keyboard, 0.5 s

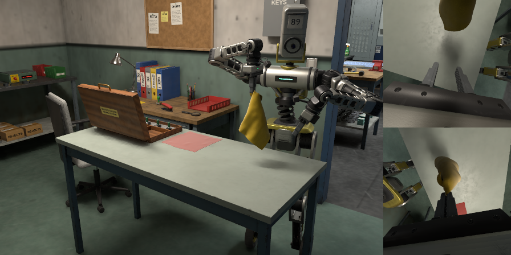R 285 319 1574, 0 100 1, -64 1 -77, 2. L 472 487 1450, -40 88 24, 52 0 85, 40. Base. Camera 680, 0 30 95, 100 1 0

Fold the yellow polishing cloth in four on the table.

R> x1
